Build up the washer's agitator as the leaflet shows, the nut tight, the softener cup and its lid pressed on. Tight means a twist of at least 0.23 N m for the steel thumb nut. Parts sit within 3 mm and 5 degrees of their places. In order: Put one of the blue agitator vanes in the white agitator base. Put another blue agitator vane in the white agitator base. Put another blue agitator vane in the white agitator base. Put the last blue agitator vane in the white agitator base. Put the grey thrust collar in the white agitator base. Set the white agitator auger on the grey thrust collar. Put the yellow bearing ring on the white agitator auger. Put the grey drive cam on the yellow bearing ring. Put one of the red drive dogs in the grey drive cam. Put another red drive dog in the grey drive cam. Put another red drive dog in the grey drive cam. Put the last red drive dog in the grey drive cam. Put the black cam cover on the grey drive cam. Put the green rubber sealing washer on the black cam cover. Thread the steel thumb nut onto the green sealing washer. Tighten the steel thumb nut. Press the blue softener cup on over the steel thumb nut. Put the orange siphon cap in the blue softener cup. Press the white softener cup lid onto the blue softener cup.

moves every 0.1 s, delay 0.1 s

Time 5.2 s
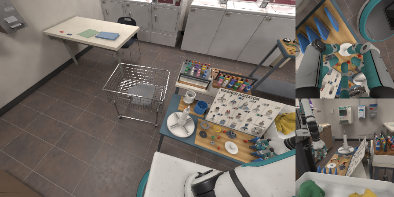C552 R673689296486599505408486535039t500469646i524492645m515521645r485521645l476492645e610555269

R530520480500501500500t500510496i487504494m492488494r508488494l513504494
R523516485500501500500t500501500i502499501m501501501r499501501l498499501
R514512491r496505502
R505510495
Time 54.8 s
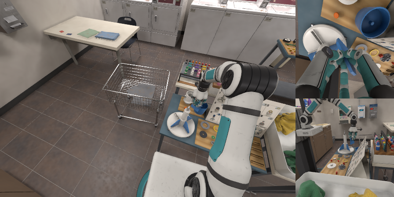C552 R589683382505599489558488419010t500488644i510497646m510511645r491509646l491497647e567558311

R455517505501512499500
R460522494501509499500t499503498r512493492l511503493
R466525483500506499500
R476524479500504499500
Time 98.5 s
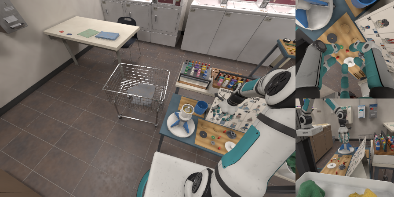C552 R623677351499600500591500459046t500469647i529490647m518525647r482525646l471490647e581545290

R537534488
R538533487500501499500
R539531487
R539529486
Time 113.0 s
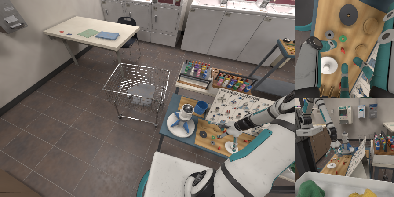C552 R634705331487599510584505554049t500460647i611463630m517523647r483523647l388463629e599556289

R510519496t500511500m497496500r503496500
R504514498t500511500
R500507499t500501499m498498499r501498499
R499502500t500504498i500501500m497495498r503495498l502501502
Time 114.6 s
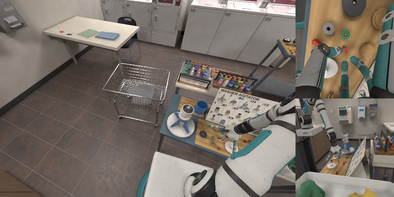C552 R638714330489599510583504556027t500478647i611464631m513518647r487518647l387463629e606564293

R497515502498496497500
R498515501499498498500
R499512500
R499508500
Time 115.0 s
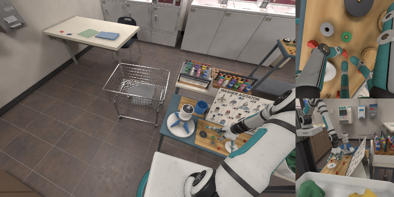C552 R637720331492599507581502559027t500478647i611464631m513518647r487518647l387463629e606567295

R499503500500500500500
hold
hold
Rt500502500i502499498m499498500r501498500
Rt500505500m497495500r503496500
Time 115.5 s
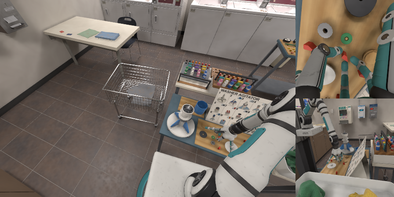C552 R637722331492599507580502559027t500479647i611464631m513517647r487518647l387463629e607569296

Rt500505500r503496500
Rt500505500m496495500r503496500
Rt500505500m496495500r503495500
Rt500505500m496495500r503495500
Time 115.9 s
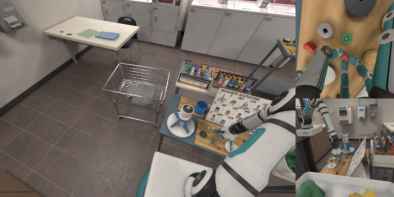C552 R637722331492599507580502559015t500485647i612464630m509512647r490513647l387463629e607569296

Rt500501499m499499499r502497499
Rt500504497i501500499m497496497r503498497l501500501
Rt500506496i497501502m496495496r504496496l505501504
R500500499i495502505r504497497l506502505
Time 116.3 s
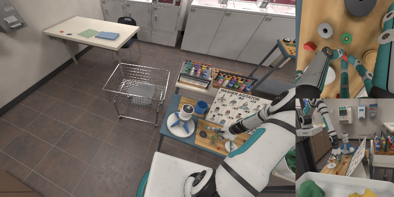C552 R637722331492599507580502559012t500486646i611464631m508511647r491511647l387463629e607569296

Ri495502505l506502505
Ri496501503l506502505
Rl506502505
R498494500i498500501l506502504
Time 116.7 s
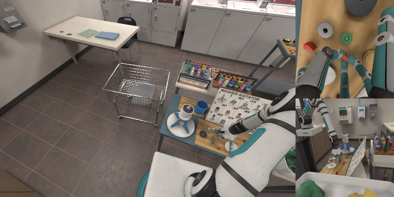C552 R637722331492599507580502559012t500486646i602467639m508511647r491511646l396466637e607569296

R496485501500501500500l506502504
R490475505500503500500
R480466510500505499500i503499498l505502503
R472460513500507499500
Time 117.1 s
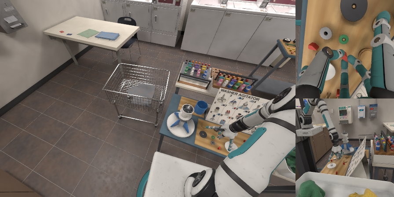C552 R633715333493599507582502557012t500486646i598468641m508511647r491511646l401468640e603565295

R469457514500509499500
R468455512501511499500l503501501
R467456508501512499500
R467457505501513500500
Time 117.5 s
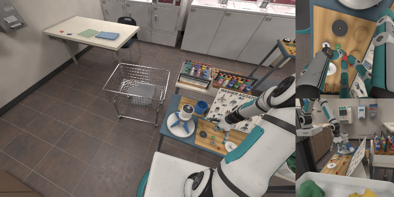C552 R620695339496600509590500544011t500486646i602467639m508511647r491511646l406470643e589550291

R466457505501515500500
R466458504501516499500
R465459503502517499500
R463461502502519499500
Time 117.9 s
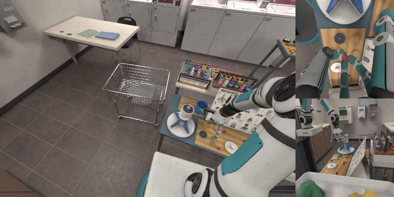C552 R605677341501599511598497521011t500486646i602467639m508511647r491511646l407470643e572537280

R460463500502521499500
R458466500503522500500
R457469502504523500500
R456476507504524500500
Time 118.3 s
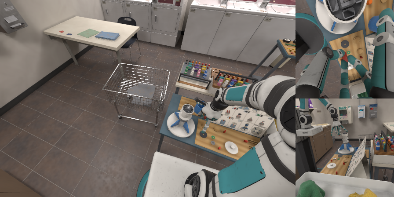C552 R587661342507599514599495489011t500486646i602467639m508511647r491511646l407470643e558530265

R457485514505524500500m495495497r504498498
R462495520505523500500
R470503525505522501500
R480509523504517501500
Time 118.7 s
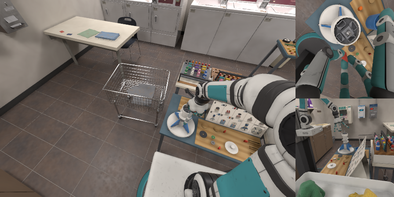C552 R567656351514597518587496451011t500486646i602467639m508511647r491511646l407470643e553529262

R490512515503511501500
R497513506502506501500
R500512501
R500508499
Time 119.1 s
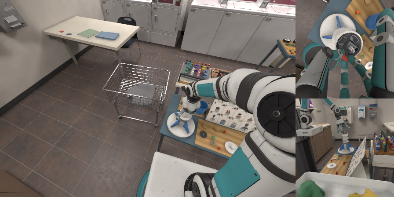C552 R565662355516597519581498441011t500486646i602467639m508511647r491511646l407470643e552531270

R500503499501500500500
hold
R501499498
hold
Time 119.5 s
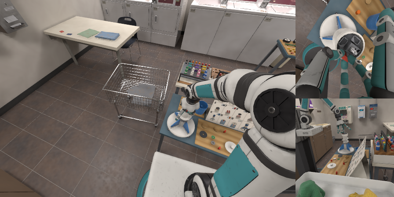C552 R564663355516597519581498441011t500486646i602467639m508511647r491511646l407470643e552531270

R501499498500499500500
R502499498501498499500
R501500498501498500500
R500501498499499502500
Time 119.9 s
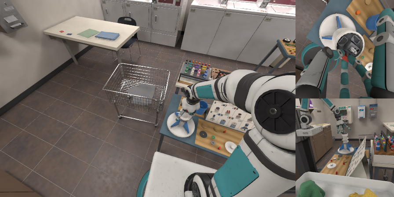C552 R565663355516597520582498443011t500486646i602467639m508511647r491511646l407470643e552531270

R501502498497499503500t500504498m495495496r505499498
R502502500496498505500
R503501500496497506500
R503501499497498505500
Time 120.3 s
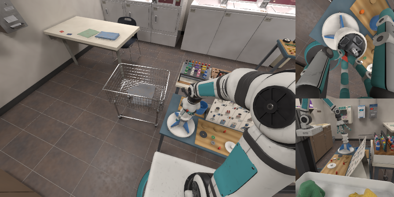C552 R565664355510598516584500445011t500486646i602467639m508511647r491512646l407470643e553532272

R502500499498499503500
hold
hold
hold
hold
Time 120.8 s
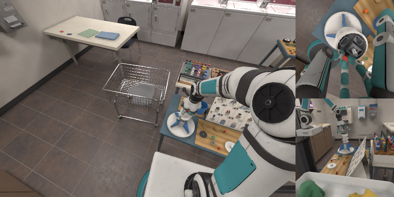C552 R565664355506599513584502446011t500486646i602467639m508511647r492512646l407470643e554532273

R502499498
R503500498
R502500498
hold
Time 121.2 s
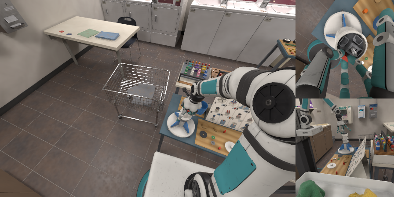C552 R565664355506599514584502446011t500486646i602467639m509510647r492511646l407470643e554532273

hold
Rt500502499m497498498r502499499
Rt500501500m499500500r499500500
Rt500499500m500501500
Rm500501500r500501500
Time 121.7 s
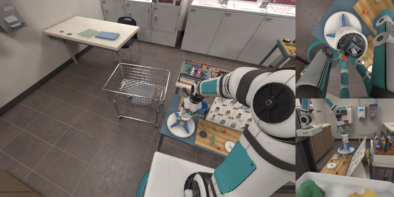C552 R565664355506599514584502446012t500486647i602467639m509510647r491511646l407470643e554532273

Rt500499499r500502500
Rt500499499m501501499r499503500
Rt500498500m501502500r498504501
Rm501503500r498504501
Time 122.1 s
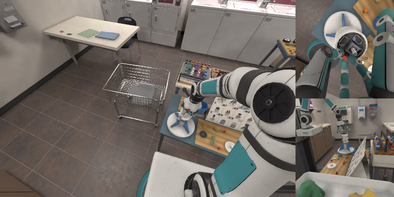C552 R565664355506599513584502446015t500484646i602467639m510512647r491512646l407470643e554532273

R501494499m501502500
R501486499
R503483497500499500500t500497500i504499496m502503500r498503500l492497495
R506485493500497500500t500496500i505498496m502504500l489496493
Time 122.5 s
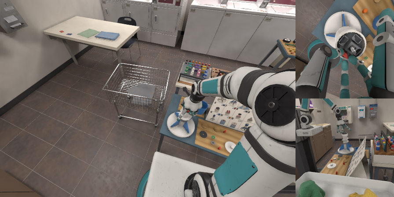C552 R565662355506599514584502446020t500483646i602467639m511514647r489515647l407470643e554531271

R513489485499493500500t500496500l489496493
R523495475499488500500i504499497r499501500l491497494
R531501469499484500500i507498494l493498495
R536506466498482500500i507498494l493498495
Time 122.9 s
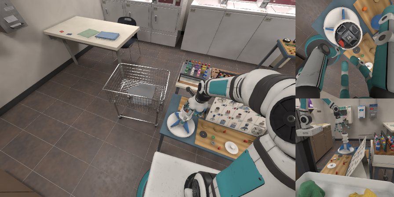C552 R571657349505599513590502456027t500478646i606465635m513517647r488518646l395466635e554530264

R537514468498481500500i504499496
R537523472498480500500i503499497l497499497
R536529477498479500500
R535533482499478500500i504499496
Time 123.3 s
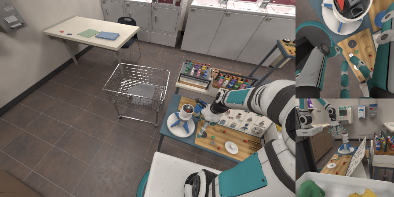C552 R587664335500599512599502484028t500478646i610464632m513518647r487518646l388464630e558530262

R534536484499477500500
R533537484499477500500
R532537484500477500500i503499497
R533537483500476500500i502499498
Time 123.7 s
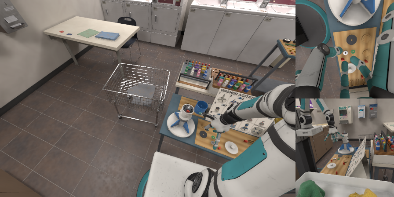C552 R603682326495599509597503523028t500478646i611464631m513518647r487518646l388463629e575536276

R534536482500476500500i503499497
R535534482501475501500
R534533481501475501500i502499498
R532532479502475501500
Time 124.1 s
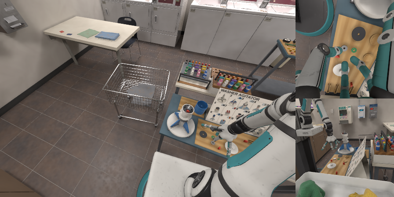C552 R617696320490599508585505553028t500478646i611464631m513518647r487518646l388463629e588544282

R529529481502476501500
R524524484501480500500
R516518488501486500500
R507513493501492500500
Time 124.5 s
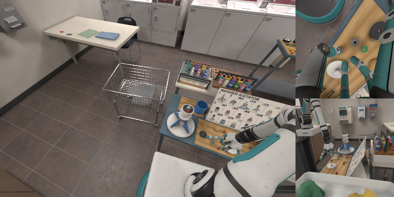C552 R629709312485599506561505579028t500478646i613463629m513518647r487518646l388463629e603555284

R502508498
R499503500
R499500499
hold
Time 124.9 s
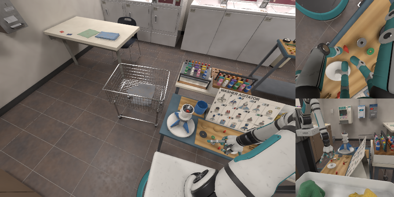C552 R632714311485599505555504583028t500478646i613463629m513518647r487518646l388463629e607559284

hold
hold
R499499500
R498499501
hold
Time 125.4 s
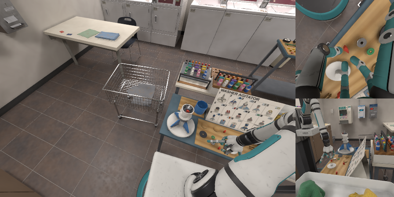C552 R631714311485599505555504583028t500478646i613463629m513518647r487518646l388463629e607559284

hold
hold
R497510501500498500500
R495520502500496500500
R496519502
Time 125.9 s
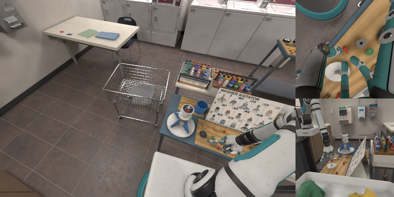C552 R631715311485599505554504584028t500478646i613463629m513518647r487518646l388463629e607560286

R498512501
R499505499500500499500
hold
hold
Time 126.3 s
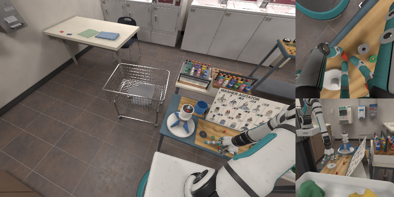C552 R630722312485599504552504585028t500478646i613463629m513518647r487518646l388463629e609565288

Rt500501500m499498500r501499500
Rt500504500m497496500r503496500
Rt500504500m497496500
Rt500504500m497496500r503496500
Rt500504500m497495500r503496500
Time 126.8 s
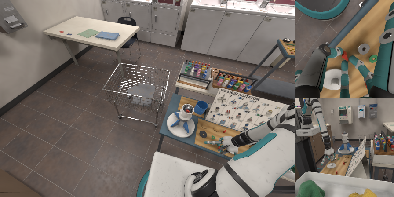C552 R630722312485599504552504585021t500481646i613463629m511515647r489515647l388463629e609565288

Rt500504500m497495500r503496500
Rt500504500m496495499r503496500
Rt500501499m498498498r501499499
R499500499t500504497i498501502m496496497r502497497l503501503
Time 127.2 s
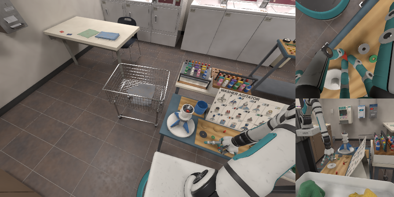C552 R630722312485599504552504585013t500484647i613463629m509511648r491512647l388463629e609565288

Rt500505496i495502505m496496496r503496496l505502504
Rt500506497i493503506m496496497r503496497l506502505
Rt500505498i493502506l506502505
Ri494502505r504497498l506502505
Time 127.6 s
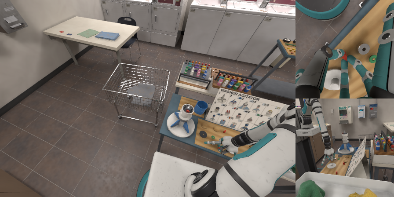C552 R630722312485599504552504585012t500485646i607465634m508510647r491511646l393465633e609565288

Ri494502504l506502504
Ri497501502l506502504
R500498500i498500501l506502504
R499491501i496501502l505502503
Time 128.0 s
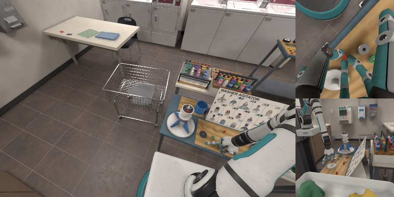C552 R630722312485599504552504585012t500485646i601467639m508510647r491511646l399467638e609565288

R498482504l505502503
R491474512501500501500i496502503r504498498l504501503
R483468521502501502500i495502503
R479464525502502502500
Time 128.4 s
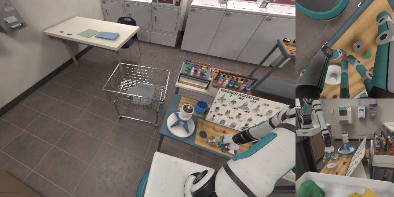C552 R628715314485599505552504585012t500485646i597468641m508510647r491511646l405469642e605560287

R478462525502502502500i498500501
R478459524502501502500i499500500
R478458522502501502500
R479457521502501502500
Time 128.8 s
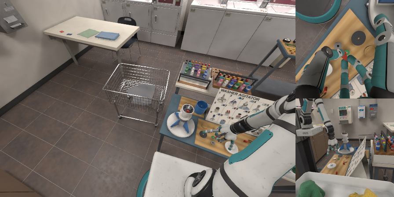C552 R619698326483598508554503584012t500485646i594469643m508511647r492511646l406469643e592548286

R479457519502501502500
R478457517502501502500
R476458515502501502500
R474459515502501502500
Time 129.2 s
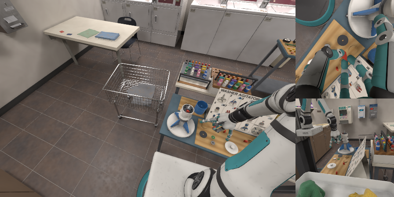C552 R608676336481597512556501583012t500485646i593470643m508510647r492511646l406469643e576537277

R471461516502501502500
R466466518502501502500
R463472520502501502500
R461482524502501503500
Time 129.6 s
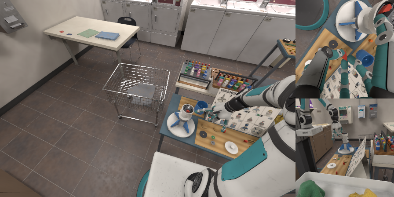C552 R594661344479597515558500582012t500486646i593470643m508510647r492511646l406469643e565532270

R460490526502501503500
R465496525
R472499521502500501500
R483504513
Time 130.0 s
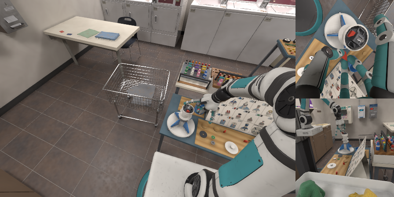C552 R579657354477596516558500581012t500486646i593470643m508510647r492511646l406470643e562532271

R493508506
R498510502
R500510500r505499498l499500499
hold
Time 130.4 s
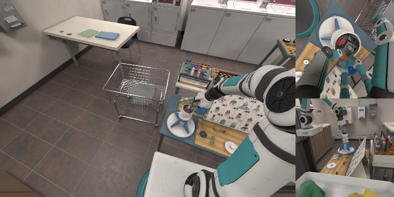C552 R573661358477596518559499581012t500486646i593470643m508510647r492511646l406470643e562534276

R501501498
Rl501500500
hold
hold
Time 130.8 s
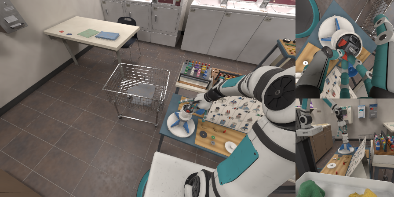C552 R574662358477596518558499581012t500486646i593470643m509511647r492512646l407470643e562534276

hold
hold
R501499499
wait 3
R501500498500499499500
R502501498499497498500
R502502499499496498500
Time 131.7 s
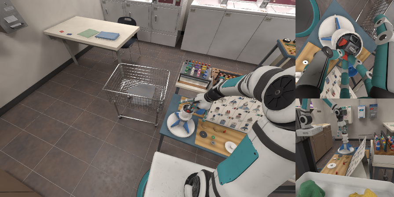C552 R574662358478596517557499582012t500486646i593470643m509511647r492512646l407470643e562534277

R501502500499497498500
R500502499496500496500
R500502498494501494500
R500501499495501495500
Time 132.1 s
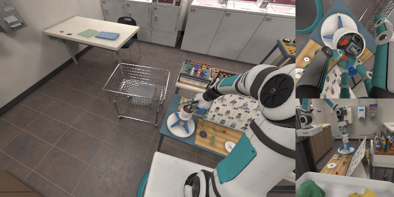C552 R574663358483598511555500583012t500486646i593470643m509511647r492512646l407470643e561535279

R499500500496501497500
R500500499498501498500
Rm494496497r504498499
hold
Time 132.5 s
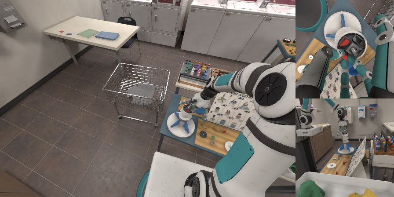C552 R574664358487599507556501583012t500486646i593470643m509511647r492512646l407470643e561535280

Ri501500500r503498499l499500500
Rt500502499i503499499m495497498l497499499
Ri502500499m497498498r502499499l498500499
Rt500501500i499500500m500499500r501500500l501500500
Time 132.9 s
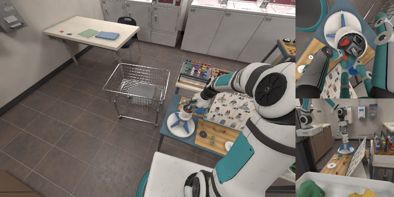C552 R574664358487599508556501583012t500486646i595469642m509511647r492512647l405469642e561535280

Rt500499500i498501501m501500500r500501500l502501501
Rm500501500
Rt500499499m500501499r500501499
Rt500499500r499502500
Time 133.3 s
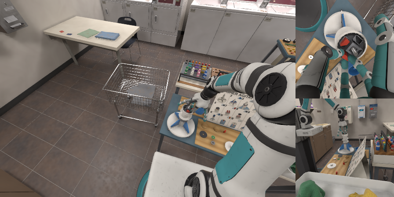C552 R574664358487599508556501583015t500484646i594470643m510512647r491513647l407470643e561535280

Rt500498500m501502500r498503500
hold
R500496499t500499500i505498497m502503500l495498497
R500488499i510496493m501502500l490496493
